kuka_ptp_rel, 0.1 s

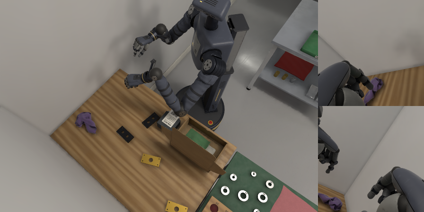R joints 30 13 -31 137 13 -72 24, 495 -2 323, 58 41 -70, 62 33 71, 13, tips 15 27 124, 15 67 126, 7 44 74, -10 40 66, -22 39 60. L joints 37 22 -11 125 26 -96 16, 557 190 283, 34 -7 -94, -92 20 -35, 25, tips 15 -19 125, 15 -74 126, 7 -44 75, -10 -40 66, -21 -39 60. Torso joints 721. Base. Camera 418 910 1386, -1 -45 -89, -99 12 -5

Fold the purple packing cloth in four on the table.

R: GRIP(13.3)
SET_base({forward 27.4, left 0.0, turn_left -0.01})
